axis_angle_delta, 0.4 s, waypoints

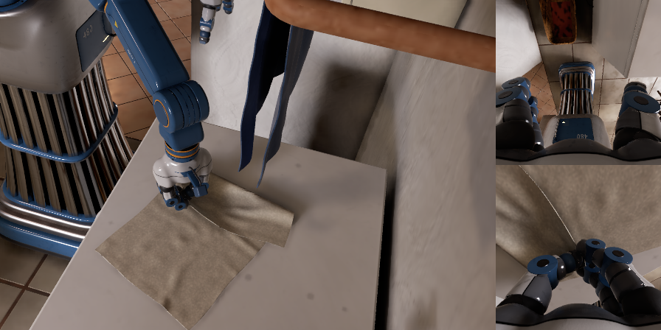R 591 -459 897, 4 -2 -100, -77 -64 -1, 0, tips 0 -6 111, 17 7 114, -17 7 114. L 515 -41 1023, 0 0 -100, 0 -100 0, 115, tips 0 72 116, 15 -71 117, -15 -71 117. Camera 787 -1014 1636, -10 67 -74, 96 25 10

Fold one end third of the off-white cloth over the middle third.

right position: -3.6 -0.2 -0.8; rotation: 0.11 0.12 -0.99 13.9; thumb: 0.0 0.4 -0.3; index: -0.1 -0.2 -0.1; middle: 0.2 -0.3 -0.2
left position: 0.0 0.0 0.0
